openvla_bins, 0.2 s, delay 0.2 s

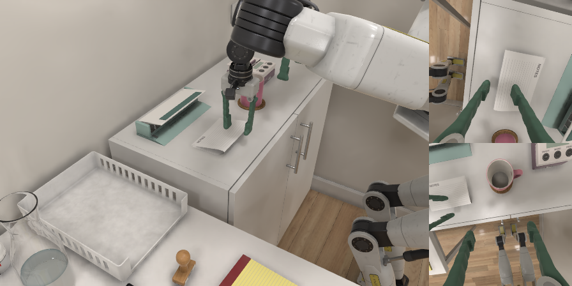R 238 -232 1125, 0 80 60, 52 -51 68, 124. L 69 -51 1094, -1 80 60, -87 -30 39, 51. Camera 1469, 0 -80 -60

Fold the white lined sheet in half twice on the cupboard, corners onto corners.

128 128 128 128 128 128 255 128 128 128 128 128 128 106
